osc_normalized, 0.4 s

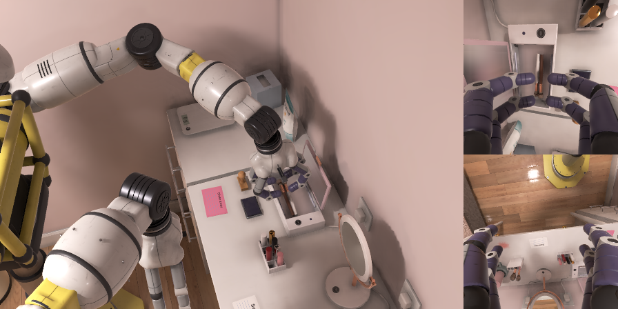R 549 -290 1087, 0 0 -100, -7 100 0, 202, tips 29 -117 235, 29 116 235, -29 116 235, -29 -116 235. L 908 113 861, 19 3 -98, -97 -18 -19, 24, tips 29 26 210, 29 -24 210, -29 -24 210, -29 25 210. Camera 736 -968 2301, 0 66 -75, 99 -9 -7

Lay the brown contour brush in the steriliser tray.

[0.000, 0.000, 0.000, 0.000, 0.000, 0.000, -1.00, 0.000, 0.000, 0.000, 0.000, 0.000, 0.000, 0.000, 0.000, 0.000, 0.000, 0.000, 0.000, -0.214, -0.036, 0.422, 0.000, 0.000, 0.000, 0.75, 0.000, -0.004, 0.006, 0.000, -0.004, 0.007, 0.000, 0.000, 0.000, 0.000, 0.002, 0.007]
